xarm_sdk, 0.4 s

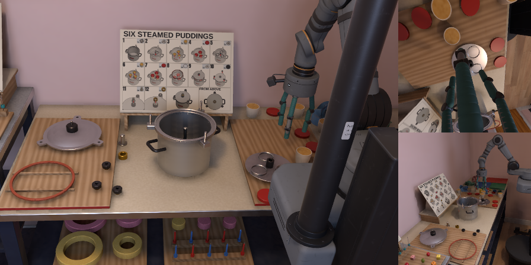R 514 11 162, 0 0 -100, -88 -47 0, 78. Base. Camera -600 474 864, 83 -12 -54, -10 -99 7
arm.set_servo_cartesian([513.6, 11.1, 162.3, 179.9, 0.0, -61.7])
arm.set_gripper_position(516)
base.move(0.0, 0.0, 0.0)

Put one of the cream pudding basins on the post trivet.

arm.set_servo_cartesian([510.0, -45.6, 120.9, 179.9, -0.2, -61.8])
base.move(0.0, 0.1, 0.0)
